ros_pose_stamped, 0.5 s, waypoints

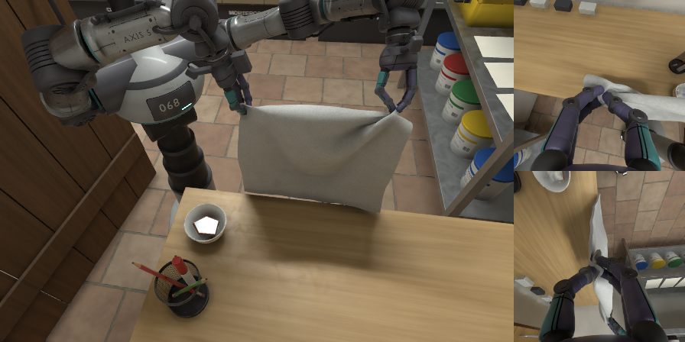R 334 60 288, 22 21 -95, -70 71 0, 0, tips 0 -6 96, 8 2 97, -8 3 97. L 502 251 299, 58 -38 -72, -61 -79 -6, 0, tips 0 8 96, 8 0 97, -8 0 96. Camera 704 -148 660, -52 31 -80, 58 81 -6
right_pose: {position: {x: 0.3341, y: 0.0602, z: 0.2875}, orientation: {x: -0.376, y: 0.914, z: 0.057, w: 0.142}}
right_gripper: {position: 0.0000}
right_thumb: {thumb_x: 0.0000, thumb_y: -0.0062, thumb_z: 0.0962}
right_index: {index_x: 0.0076, index_y: 0.0019, index_z: 0.0973}
right_middle: {middle_x: -0.0076, middle_y: 0.0026, middle_z: 0.0970}
left_pose: {position: {x: 0.5015, y: 0.2514, z: 0.2986}, orientation: {x: 0.875, y: -0.310, z: 0.361, w: 0.091}}
left_gripper: {position: 0.0000}
left_thumb: {thumb_x: 0.0000, thumb_y: 0.0082, thumb_z: 0.0960}
left_index: {index_x: 0.0076, index_y: -0.0005, index_z: 0.0972}
left_middle: {middle_x: -0.0076, middle_y: -0.0004, middle_z: 0.0961}

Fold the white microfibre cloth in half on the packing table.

right_pose: {position: {x: 0.3978, y: -0.0031, z: 0.2433}, orientation: {x: -0.378, y: 0.917, z: 0.051, w: 0.121}}
right_thumb: {thumb_x: 0.0000, thumb_y: 0.0276, thumb_z: 0.0604}
right_index: {index_x: 0.0076, index_y: -0.0286, index_z: 0.0704}
right_middle: {middle_x: -0.0076, middle_y: -0.0268, middle_z: 0.0718}
left_pose: {position: {x: 0.5731, y: 0.1796, z: 0.2531}, orientation: {x: 0.840, y: -0.257, z: 0.465, w: 0.108}}
left_thumb: {thumb_x: 0.0000, thumb_y: -0.0149, thumb_z: 0.0806}
left_index: {index_x: 0.0076, index_y: 0.0189, index_z: 0.0845}
left_middle: {middle_x: -0.0076, middle_y: 0.0164, middle_z: 0.0847}
